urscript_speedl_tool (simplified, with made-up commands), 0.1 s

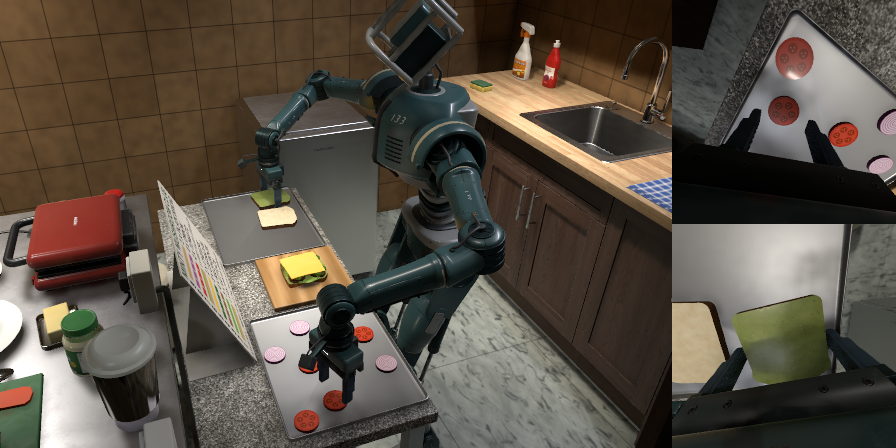R -215 899 1640, 0 100 0, -46 0 89, 110. L -2 865 795, -1 100 0, -64 -1 77, 62. Base. Camera 915, 0 52 85, 100 0 0

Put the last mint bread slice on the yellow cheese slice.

right: speedl(in_tool([0.000, 0.000, 0.000, 0.00, 0.00, 0.00]), a=5)
right: rq_move(61)
left: speedl(in_tool([0.000, 0.000, 0.000, 0.00, 0.00, 0.00]), a=5)
left: rq_move(110)
set_base([0.000, 0.000, 0.00])
